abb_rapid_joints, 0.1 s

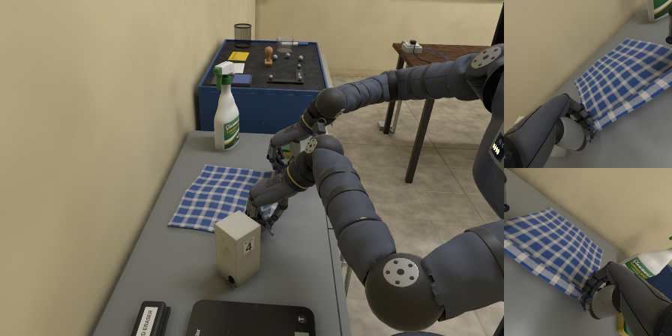R joints 45 57 -54 119 36 -79 62, 520 -260 46, 0 0 -100, 99 -14 0, 3, tips 16 41 122, 20 59 124, 4 58 124, -12 55 122, -28 57 109. L joints 68 15 -80 97 34 -83 70, 552 -38 46, 0 0 -100, -99 15 0, 2, tips 16 -41 122, 21 -59 125, 4 -57 124, -12 -55 122, -28 -57 109. Torso joints 686. Camera 540 643 607, 6 -85 -53, -100 -8 1
T_ROB_R: MoveAbsJ [44.7,57.3,-53.5,119.1,36.2,-79.4,61.8], vmax, fine, tool0;
T_ROB_R: g_MoveTo 2.6;
T_ROB_R: Set_thumb [15.8,40.7,122.2];
T_ROB_R: Set_index [20.4,58.6,124.5];
T_ROB_R: Set_middle [4.2,57.9,124.1];
T_ROB_R: Set_ring [-12.3,55.2,121.6];
T_ROB_R: Set_little [-27.9,57.0,108.7];
T_ROB_L: MoveAbsJ [67.6,15.1,-80.0,96.5,34.2,-83.0,70.2], vmax, fine, tool0;
T_ROB_L: g_MoveTo 1.8;
T_ROB_L: Set_thumb [15.7,-41.4,122.0];
T_ROB_L: Set_index [20.7,-58.9,125.0];
T_ROB_L: Set_middle [4.3,-57.5,124.3];
T_ROB_L: Set_ring [-12.3,-54.9,121.7];
T_ROB_L: Set_little [-27.6,-56.9,109.1];
Set_torso [686.0];

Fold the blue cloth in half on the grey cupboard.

T_ROB_R: MoveAbsJ [47.3,55.9,-52.9,116.1,38.2,-80.0,59.2], vmax, fine, tool0;
T_ROB_R: g_MoveTo 0.3;
T_ROB_R: Set_thumb [16.0,45.4,120.8];
T_ROB_R: Set_index [20.6,54.0,123.5];
T_ROB_R: Set_middle [4.2,56.4,123.9];
T_ROB_R: Set_ring [-12.3,54.7,121.7];
T_ROB_R: Set_little [-27.9,56.9,108.7];
T_ROB_L: MoveAbsJ [70.1,14.0,-79.7,93.2,36.6,-82.0,68.5], vmax, fine, tool0;
T_ROB_L: g_MoveTo 0.0;
T_ROB_L: Set_thumb [15.8,-45.2,120.8];
T_ROB_L: Set_index [20.4,-54.4,123.4];
T_ROB_L: Set_middle [4.3,-56.7,124.0];
T_ROB_L: Set_ring [-12.3,-54.0,121.7];
T_ROB_L: Set_little [-27.0,-56.3,109.1];
